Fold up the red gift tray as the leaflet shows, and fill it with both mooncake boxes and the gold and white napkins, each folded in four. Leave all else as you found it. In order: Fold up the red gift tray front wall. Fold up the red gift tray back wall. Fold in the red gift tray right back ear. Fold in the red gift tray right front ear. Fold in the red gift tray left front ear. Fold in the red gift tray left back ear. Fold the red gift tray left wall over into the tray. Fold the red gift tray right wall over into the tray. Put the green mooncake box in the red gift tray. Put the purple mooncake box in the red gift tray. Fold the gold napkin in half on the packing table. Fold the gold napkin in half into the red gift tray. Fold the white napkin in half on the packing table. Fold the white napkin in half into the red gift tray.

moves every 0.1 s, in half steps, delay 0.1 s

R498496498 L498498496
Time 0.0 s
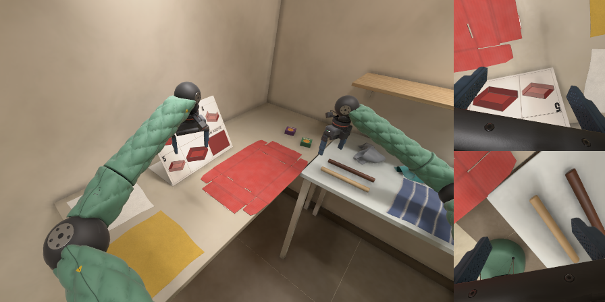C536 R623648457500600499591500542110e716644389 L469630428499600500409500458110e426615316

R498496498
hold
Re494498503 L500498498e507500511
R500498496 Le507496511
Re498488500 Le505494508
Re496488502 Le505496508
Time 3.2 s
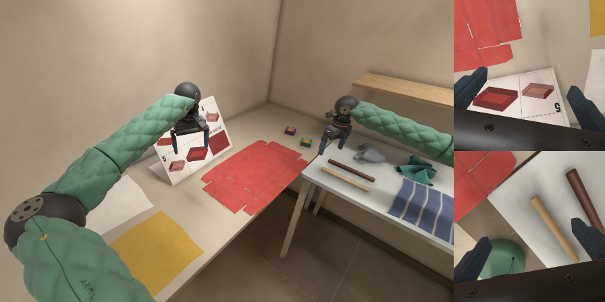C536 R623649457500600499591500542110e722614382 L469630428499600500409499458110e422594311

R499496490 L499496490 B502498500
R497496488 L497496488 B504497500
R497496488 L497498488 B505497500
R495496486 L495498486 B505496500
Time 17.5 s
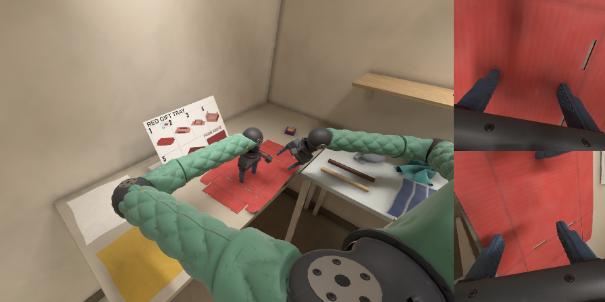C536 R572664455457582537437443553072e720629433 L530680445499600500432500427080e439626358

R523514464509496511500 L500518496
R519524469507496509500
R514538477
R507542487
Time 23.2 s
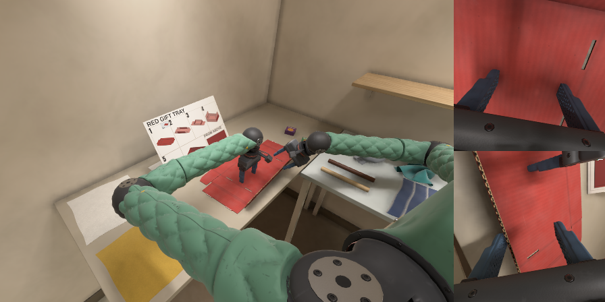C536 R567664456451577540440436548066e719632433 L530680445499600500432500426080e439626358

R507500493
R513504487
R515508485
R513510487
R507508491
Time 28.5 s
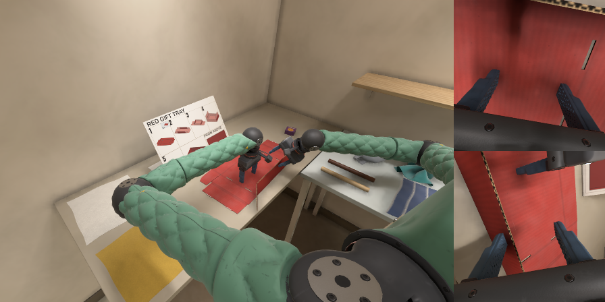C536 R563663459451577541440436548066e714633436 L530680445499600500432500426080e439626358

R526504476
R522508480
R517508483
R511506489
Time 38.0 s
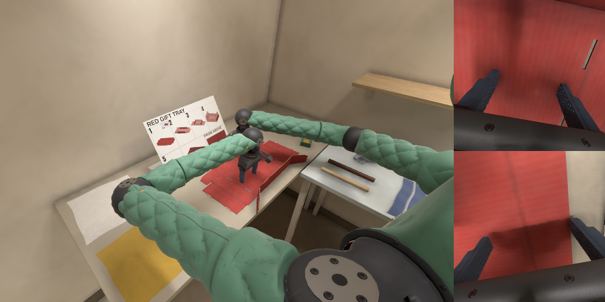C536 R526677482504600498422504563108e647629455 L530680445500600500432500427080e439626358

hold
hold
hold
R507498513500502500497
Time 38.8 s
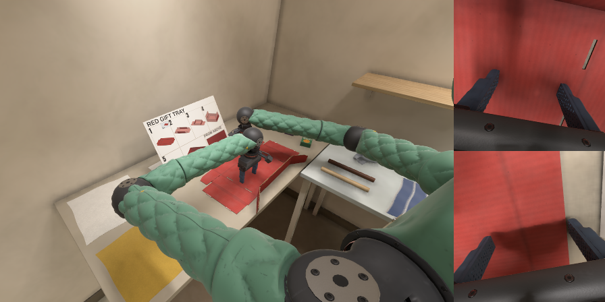C536 R528678488503600498423504564098e648629455 L530680445500600500432500427080e439626358

R508518521502502502500e496502500
R505516512
R504510504
R504504496
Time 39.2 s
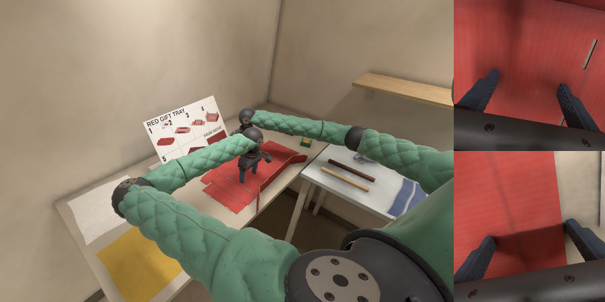C536 R530681492502600498424503565098e649629455 L530680445500600500432500427080e439626358

R506502495
R504506494502500502500
R502510498504500504500
R500516498504500504500
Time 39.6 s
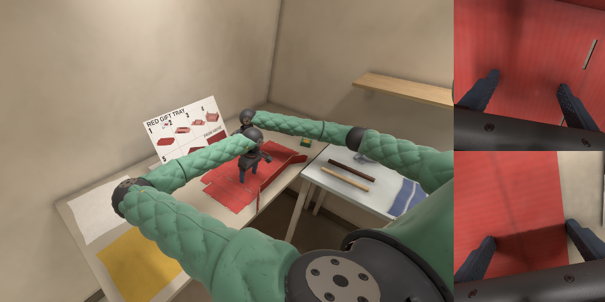C536 R530681491501600499424502565098e650629455 L530680445500600500432500427080e439626358

R500520498504500504500
hold
hold
R500520498504500504495
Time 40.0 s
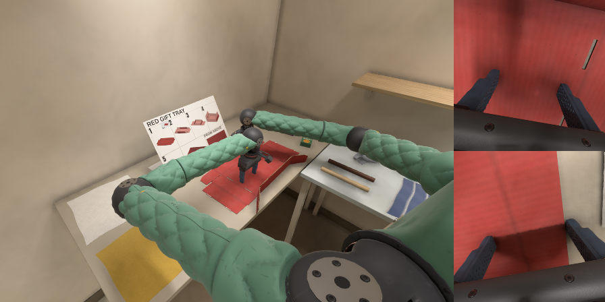C536 R530681491501600500424501565098e651630455 L530680445500600500432500427080e440626358

hold
hold
R500520500504500504495
hold
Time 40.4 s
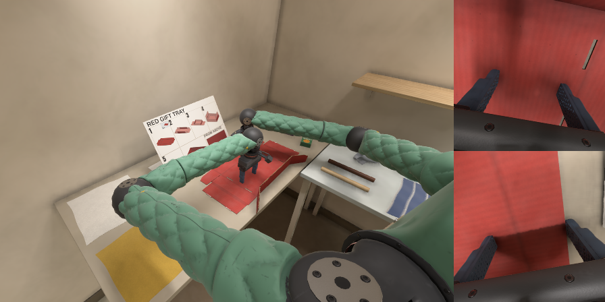C536 R530681491501600499424501565095e650630455 L530680445500600500432500427080e440626358

R500520498506500504495
hold
hold
R500520498503500506500
R500520498503500506495
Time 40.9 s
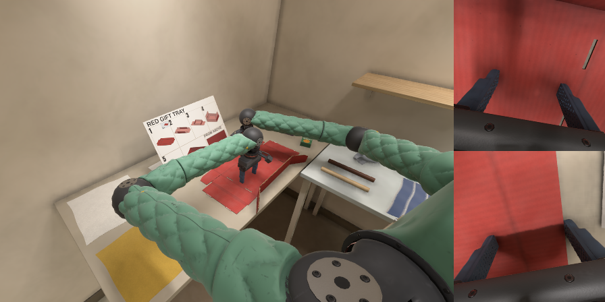C536 R530681491502600500424501564091e650629455 L530680445500600500432500427080e440626358

hold
hold
R502520496504500504505
hold
hold
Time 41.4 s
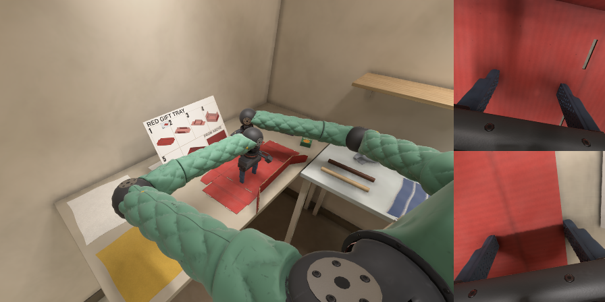C536 R530681491501600500424501564090e650629455 L530680445500600500432500427080e440626358

hold
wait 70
R502520496502500502500
R504520496500500500500
R504520494500500500500
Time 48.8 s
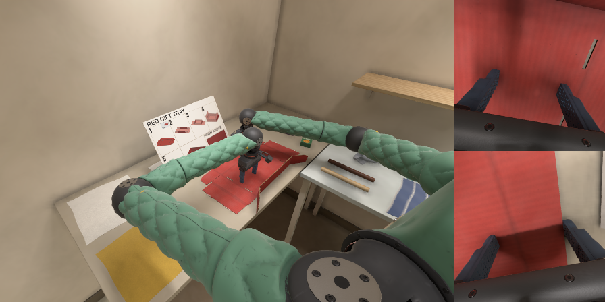C536 R530681491501600500423501564089e650629455 L530680445500600500432500427080e440626358

R504520494500500500505
R504520494500500500500
hold
hold
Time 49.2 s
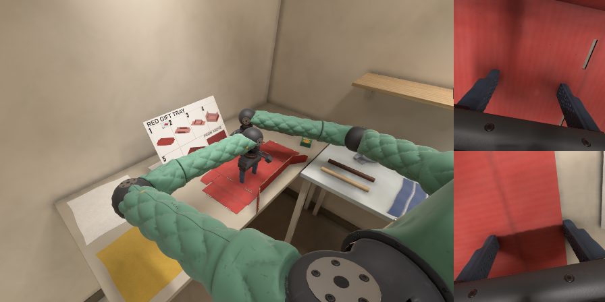C536 R530681492502600499424503564088e649629455 L530680445500600500432500427080e439626358

R506520495500500500505
hold
R506520495502500500505
hold
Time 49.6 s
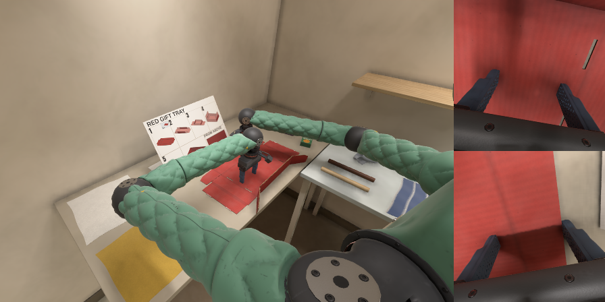C536 R530681492502600499424503564086e649629455 L530680445500600500432500427080e440626358

hold
R506518495503500506500
R504514496507500511500
R504512496511500515500
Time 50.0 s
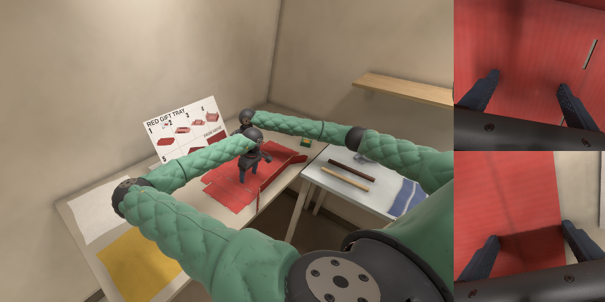C536 R530681492501600500424500564086e650629455 L530680445500600500432500427080e440626358

R506510497515500517500
R506508495516500519500
R506508495518500520500
R507506493518500522500
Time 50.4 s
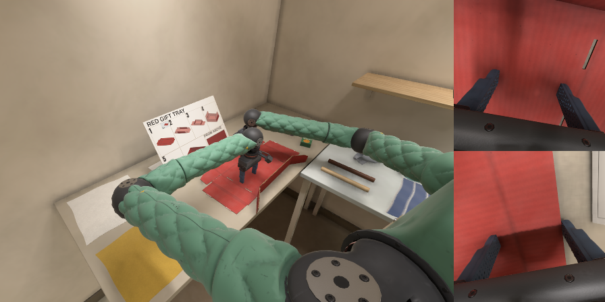C536 R530679491491599508424487564081e656631454 L530680445500600500432500427080e440626358

R506504495520500524496
R507504493520500526500
R507504493520500524496
R507504493520498524496
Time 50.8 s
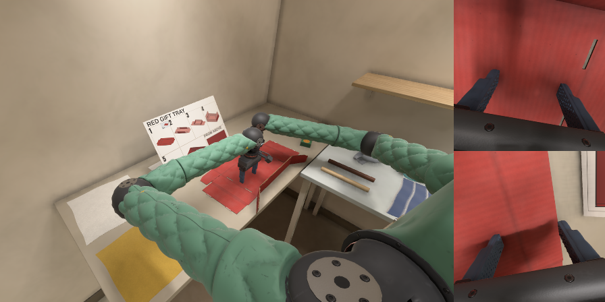C536 R531677491475595521428468561075e666633452 L530680445500600500432500427080e439626358

R504504494518498520496
R502506496513500513497
hold
hold
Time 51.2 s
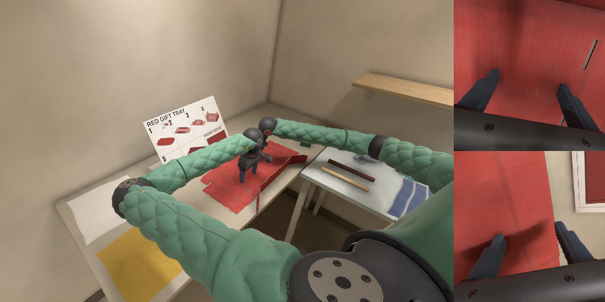C536 R532676490466589530432454558068e674636450 L530680445500600500432500427080e439626358

hold
R496496502498500498482 L500494496500488500503
R496482504496500496475 L500472496502478500495
R492476503493498491500 L504460494502472500500
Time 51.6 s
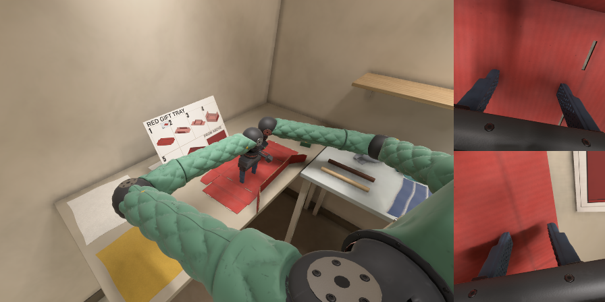C536 R532676491467590529432456558043e674636450 L530680445500600500435500424083e439626358

R498482498489500487494 L505460492502468500490
R498490496487500485500 L507466491502466500500
R498498496487500483494 L504472494504464500497
R496502498487500483500 L504476496504466500500
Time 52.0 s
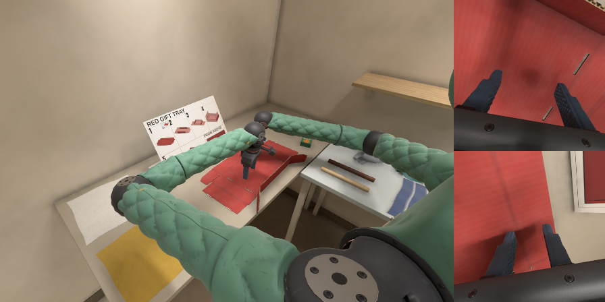C536 R531674491475594521428467561031e669632452 L531672444499600501454501411070e439624358

R496502500487500483495 L504476496502466500497
R498502500487500483500 L506476495502466500500
R498502498485500483494e453488508 L509476493502464500497
R498500500485500485500 L513480491502466500500
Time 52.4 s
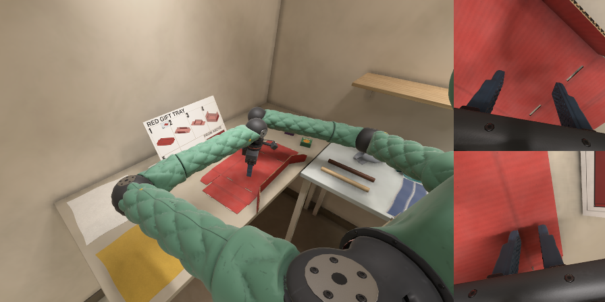C536 R531675491487598512425482564020e661630454 L532668443498600503478502403064e439624359

R496498500487500485495 L513480491502466500500
R500502500487500483500 L515482489502466500500
R498502498487500483495 L517484489504466500495
R498500498485500483500 L523486488504466500500
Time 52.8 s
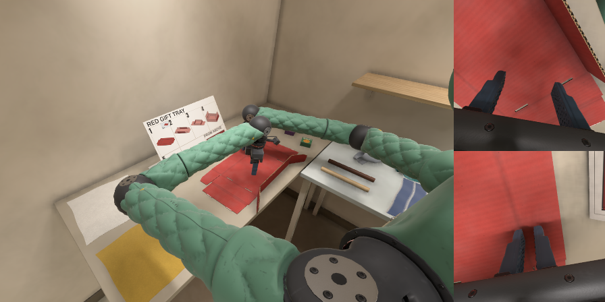C536 R530675491498600502424497564009e654627455 L535664442498600504502504400059e440624360

R498500498487500483500 L525490486502466500497
R498502500487500483500 L527492484502466500500
R498504500487500485491 L530494482502464500497
R498514498489500487500 L532494483502466500500e514490519
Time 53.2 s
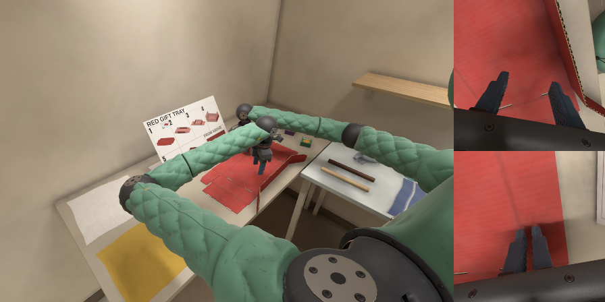C536 R530676492510599492424513564000e646626456 L540662439496600505527506404053e443626362

R500522500491500489500 L532494483502466500500e508472521
R500520498 L529494484502466500500e510480519
R500512498498500498500 L530496482502466500495
R500506498 L530494482502466500500
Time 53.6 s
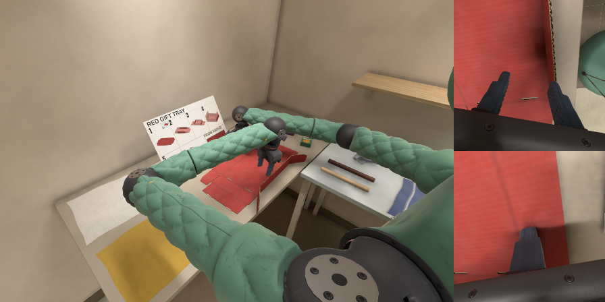C536 R530680492516598487425521563000e640626455 L546662436495600505549507413048e445623365

R500506498 L532494483504464500497e517498517
R500508498 L530500482502466500500e513490517
R500510498 L525510486502468500500e511490515
L517538491502476500500e510512505
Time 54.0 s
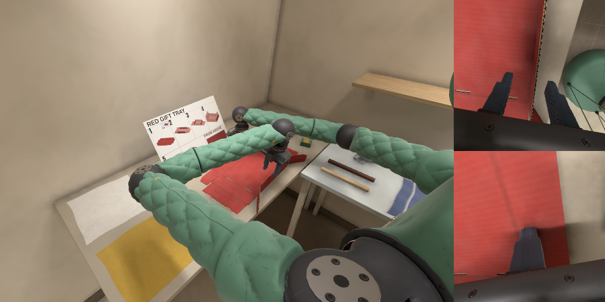C536 R530681492516598487425521563000e640627455 L553662433493600506569509428045e448622368

L508562497502484500500e506532495
L502550498e505532492
Le502516496
L500500498
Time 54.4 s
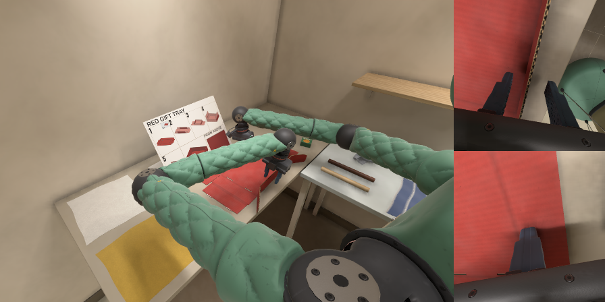C536 R530681492516598486425521563000e640627455 L554671432492600506576510436045e449625369

L500498498
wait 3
L500498500
hold
hold
